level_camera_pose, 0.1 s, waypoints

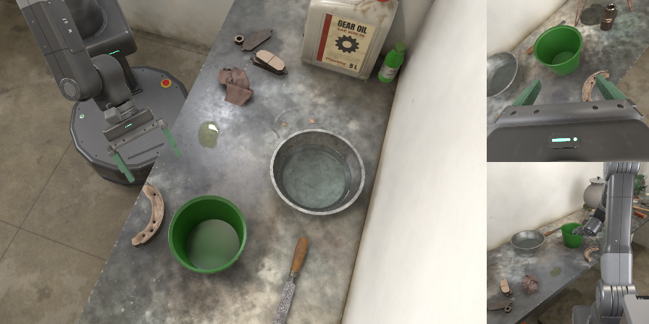R -227 817 374, 42 65 -63, -88 13 -45, 110. Camera 1738, -2 91 42, 100 3 0
R443704343542565437412513455110

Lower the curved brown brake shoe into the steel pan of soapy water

R438716339510581442400507493110
